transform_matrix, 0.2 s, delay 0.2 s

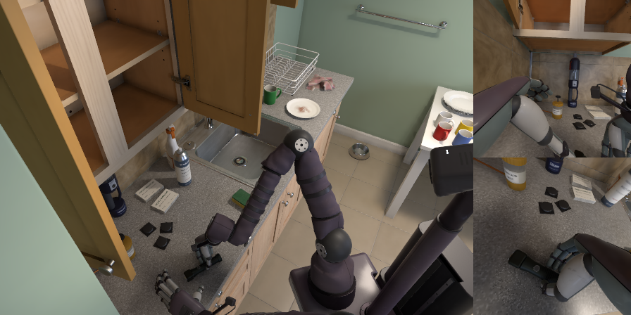R 479 -329 939, 6 37 -93, 31 -89 -33, 29, tips 15 21 139, 21 64 140, 4 66 140, -12 67 136, -28 69 121. L 563 -213 1082, 4 -84 -55, -79 31 -53, 114, tips 15 24 137, 21 -109 141, 4 -109 140, -13 -110 136, -28 -111 118. Camera 528 279 2095, -19 -69 -70, -97 25 1
right matrix: 0.947 0.315 0.058 0.479 0.273 -0.890 0.366 -0.329 0.167 -0.331 -0.929 0.939; gripper: 0.029; thumb: 0.015 0.021 0.139; index: 0.021 0.064 0.140; middle: 0.004 0.066 0.140; ring: -0.012 0.067 0.136; little: -0.028 0.069 0.121
left matrix: -0.618 -0.786 0.039 0.563 -0.449 0.312 -0.838 -0.213 0.646 -0.535 -0.545 1.082; gripper: 0.114; thumb: 0.015 0.024 0.137; index: 0.021 -0.109 0.141; middle: 0.004 -0.109 0.140; ring: -0.013 -0.110 0.136; little: -0.028 -0.111 0.118

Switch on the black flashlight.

right matrix: 0.947 0.315 0.059 0.479 0.273 -0.890 0.366 -0.328 0.168 -0.331 -0.929 0.935; gripper: 0.026; thumb: 0.015 0.019 0.140; index: 0.022 0.062 0.140; middle: 0.004 0.059 0.140; ring: -0.012 0.059 0.136; little: -0.028 0.061 0.121
left matrix: -0.618 -0.785 0.038 0.563 -0.449 0.312 -0.838 -0.213 0.646 -0.535 -0.545 1.082
